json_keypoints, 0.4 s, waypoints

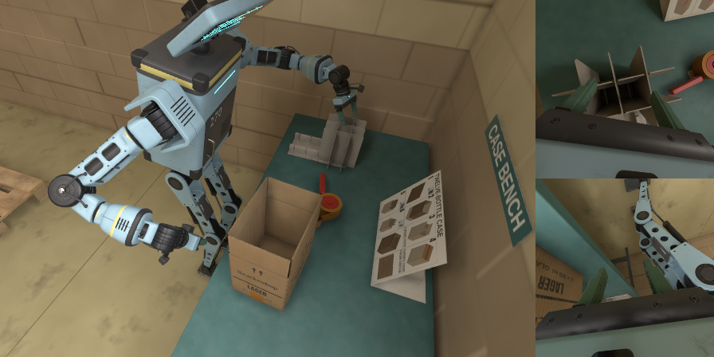R 140 -376 107, 5 57 -82, -100 9 0, 60. L 556 375 248, 44 -16 -88, -42 -90 -5, 88. Base. Camera 554 -892 1070, -20 67 -72, 95 32 4
{"right": {"points": [133.6, -445.2, 204.8, 179.9, -379.9, 106.9, 100.3, -372.5, 106.8]}, "left": {"points": [503.2, 393.8, 353.7, 533.5, 326.5, 244.8, 579.0, 423.8, 250.5]}, "base": [0.0, 0.0, 0.000]}

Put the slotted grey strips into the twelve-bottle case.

{"right": {"points": [133.8, -445.1, 205.2, 180.2, -379.8, 107.3, 100.6, -372.4, 107.2]}, "left": {"points": [525.1, 397.5, 357.5, 507.0, 334.9, 243.3, 598.8, 390.6, 248.8]}, "base": [0.0, -0.1, 0.000]}
